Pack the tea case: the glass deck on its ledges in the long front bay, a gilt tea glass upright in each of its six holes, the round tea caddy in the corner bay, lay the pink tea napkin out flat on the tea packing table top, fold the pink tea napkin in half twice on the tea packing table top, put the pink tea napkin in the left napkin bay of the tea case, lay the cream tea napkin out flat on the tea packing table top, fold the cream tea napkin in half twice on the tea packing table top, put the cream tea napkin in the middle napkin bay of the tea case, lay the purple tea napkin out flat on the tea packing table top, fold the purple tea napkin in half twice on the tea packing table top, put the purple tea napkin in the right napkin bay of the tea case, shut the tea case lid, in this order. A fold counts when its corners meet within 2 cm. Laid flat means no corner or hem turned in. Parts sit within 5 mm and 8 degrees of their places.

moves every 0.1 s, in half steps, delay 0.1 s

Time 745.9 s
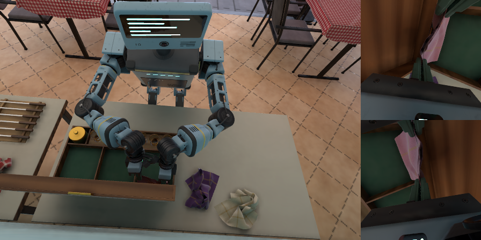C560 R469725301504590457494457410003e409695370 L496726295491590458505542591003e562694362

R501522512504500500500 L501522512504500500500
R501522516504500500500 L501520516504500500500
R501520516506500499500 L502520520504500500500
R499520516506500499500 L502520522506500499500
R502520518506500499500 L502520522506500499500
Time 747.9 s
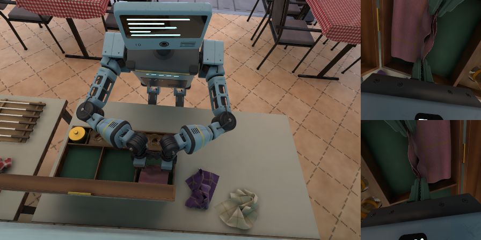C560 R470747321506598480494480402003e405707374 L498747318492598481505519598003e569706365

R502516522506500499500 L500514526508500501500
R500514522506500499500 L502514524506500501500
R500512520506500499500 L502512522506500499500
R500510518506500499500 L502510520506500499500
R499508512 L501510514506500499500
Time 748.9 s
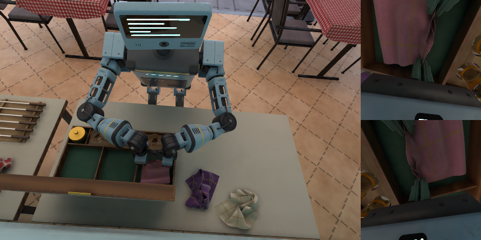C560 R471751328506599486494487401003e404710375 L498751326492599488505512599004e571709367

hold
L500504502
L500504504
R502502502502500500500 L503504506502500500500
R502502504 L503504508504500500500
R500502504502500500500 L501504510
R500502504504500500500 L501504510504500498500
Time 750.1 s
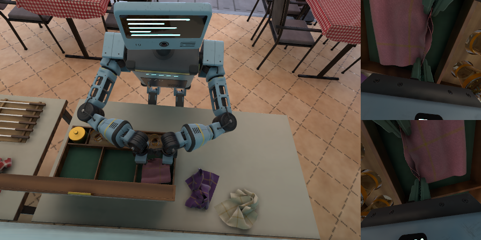C560 R471752329506599489494490401003e404710375 L498751329492599492505509599004e571710367

hold
hold
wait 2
R500502500500500500506 L500506500502500500514
R500500500500500500515 L500504500
L502502502
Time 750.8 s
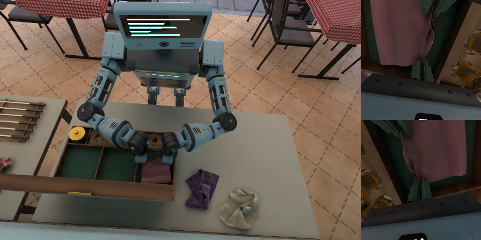C560 R471752329506599489494490401018e404710375 L498751329492599492505508600017e571710367

R500496498500500500510 L500496500500502500511
R500496498
R502496500500500500510 L500496498500500500510
R500496500 L500496500
R500496500500500500508 L500496500500500500508
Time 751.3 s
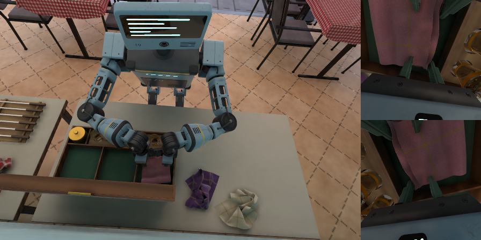C560 R471751329506599489494490401038e404710375 L498750329492599492505508600038e571710367

hold
L500498500
hold
R500498500 L500498500
R500496502 L500496500
R502492502 L500492500
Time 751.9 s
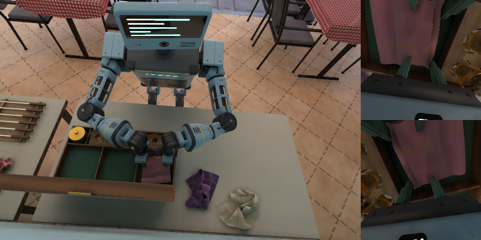C560 R471750329506599489494490401046e404710375 L498749329492599492505508600046e571710367

R500486500 L500486500
R500480500 L500480502
R500474502 L500474502
R500470504 L502470502
R500468502 L500468500
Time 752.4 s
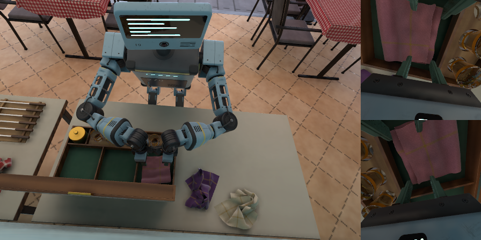C560 R471744330506599489494490401046e404707374 L498743329492599492506508600046e571707366

R500470498 L500470498
R499472494 L499472492
R499472490 L499474488
R499474490 L499476488
R497480490 L499480490
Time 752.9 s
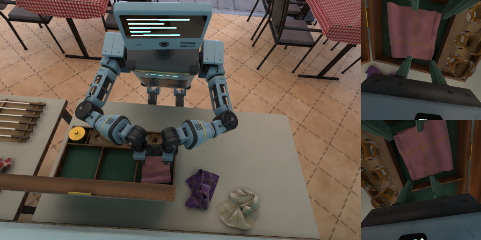C560 R471737328507599489494490401046e405704373 L498736328492599492505508600046e570704365

R497486492 L499486492
R500490496 L499492494
hold
hold
hold
R500504500 L500504502500500500503
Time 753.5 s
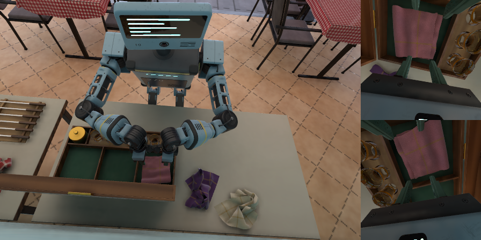C560 R471734327506599489494490401046e406702372 L498734326492599492505508600046e569701364

R500508502502500500500 L500508504500500500493
R498516504504500500500 L499514508
R498520504506500499503 L499520512502500500483
R498526504506500499500 L499526514504500500500
R501528506506500499500 L501528516504500500500
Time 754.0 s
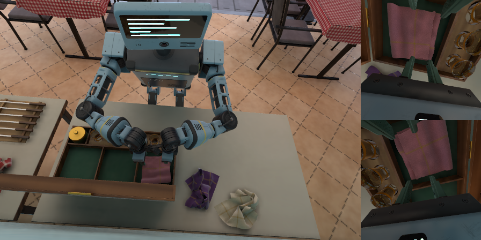C560 R471739328507600493494494400046e406704373 L498738329492599494505507600032e569704365

R501532506 L501530516
R503532506502500500503 L499530512502500500500e504510504
R500530504502500500496 L499530508
R500532502 L500530504500500500503
R498530502e496504502 L500530504
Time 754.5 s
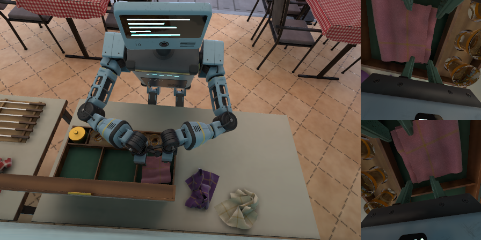C560 R471747329507600496494496400045e406708374 L498746332492600495505505600035e571708366

R498524502e494504503 L498526504500500500495
R498516500 L498518502
R500510500 L500512500
L500504500
hold
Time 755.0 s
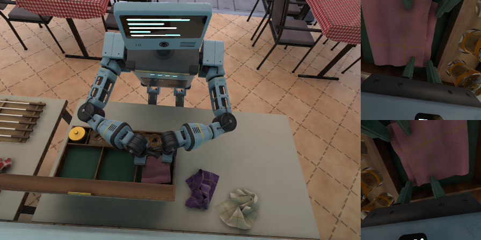C560 R470751329507600496494496400045e405709374 L498751332492600495505505600030e571710367

hold
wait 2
R500504500 L500502500
R502508500 L500508500
R500510498 L500512498
R500510498 L500512498
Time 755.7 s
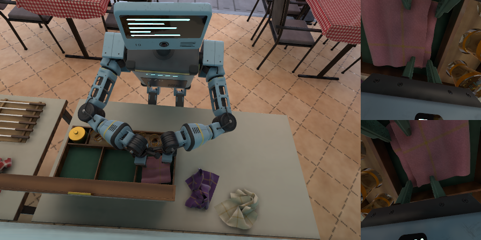C560 R471753329507600496494496400045e405710375 L498752332492600495505505600030e571711367

R500508500 L498510500
R500506500 L498508500
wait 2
L500506500
hold
R500506500500500500495
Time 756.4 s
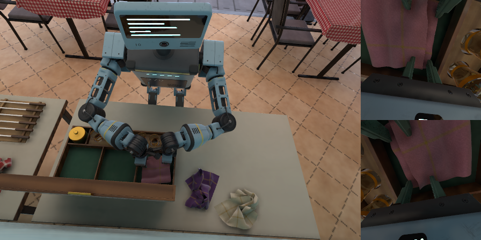C560 R471753329507600496494496400045e405710375 L498753332492600495505505600030e571711367

R500504502 L500504500
R500504502500500500496
R500504502
R500504504498500500497 L500504500500500500496
L500506502
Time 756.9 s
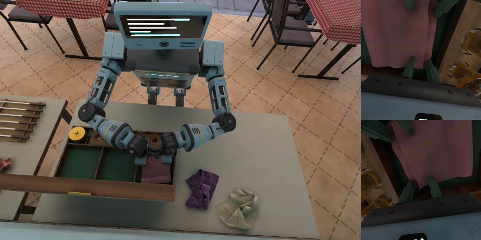C560 R471753330507600496494496400034e405711375 L498753332492600495505505600026e571711367

R500506504500500500497 L500504504500500500496
R498506504 L500504504
R498504504 L500506504
hold
hold
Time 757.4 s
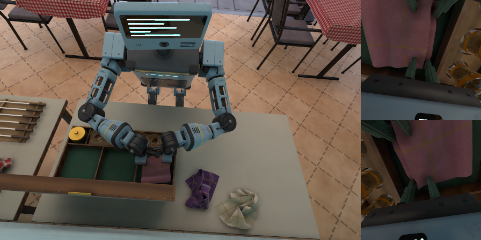C560 R471753331507600496494496400031e404711375 L498753332492600495505506600022e571712367

R500506500 L500506502502500500500
R500506500500500500504 L500506502502500500504
hold
L500506500502500500496
R500506500500500500496
L500506500500500500500
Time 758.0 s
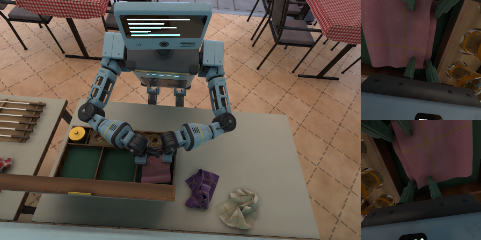C560 R471753331507600496494496400035e405711375 L498753333492600495505505600022e571712367

hold
hold
hold
R498502500 L500502500
R498498500500500500504 L500498502502500500504
R498490498 L500490502
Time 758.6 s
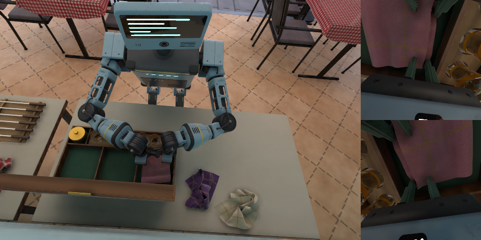C560 R471753331507600496494496400033e404711375 L498753333493600495505505600022e571712367

R500480498500500500496 L500480500
R502472500 L498472500500500500496
R502470500500500500504 L498470498
R500472498498500500500 L499470494498500500506
R499472494496500500504 L503470490498500500512
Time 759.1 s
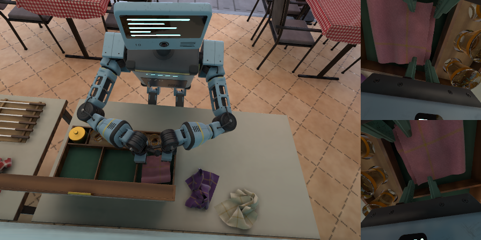C560 R471746331507600495494496400035e405708374 L497746332492600495505505600025e570708366

R499470492 L503472488
R501470492496500500504 L503474484498500500506
R501472492 L501474484
R501474492496500500503 L501472484498500500504
R501478492496500502500 L501474486
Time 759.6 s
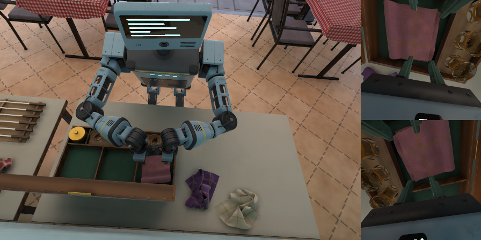C560 R471738328507599492494492400045e405704373 L498738328492599493505507600044e569704365

R501480494496500502500 L499478488498500500500
R499484494 L499484492
R498490496 L502492496
L502498498
L500500498500500500505
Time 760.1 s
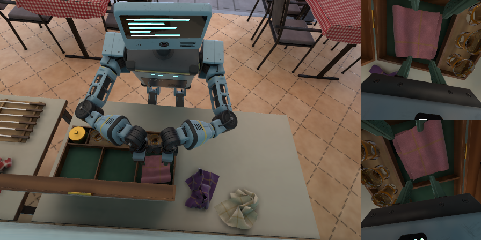C560 R471735327506599490494490401045e406702372 L498734326492599493505508600044e569702364

hold
hold
L500500500500500500497
hold
hold
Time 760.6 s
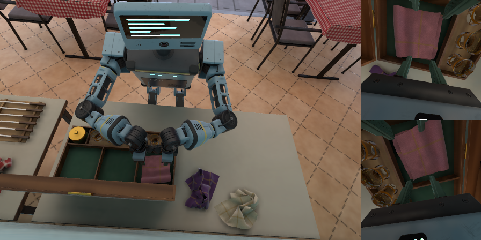C560 R471735327506599490494490401045e406702372 L498734326492599493506508600046e569702364

hold
B500502500
B500504500
B500507500
B500510500
B501513499
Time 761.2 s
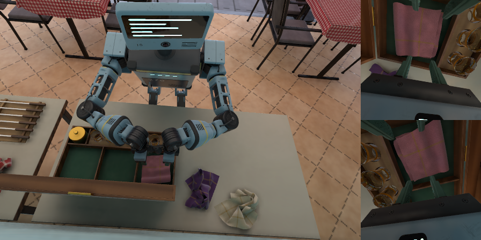C560 R474735327506599490494490401045e409702372 L501734326492599493506508600046e571702364

B501516499
B501518499
B500521500
B500523500
B501526499
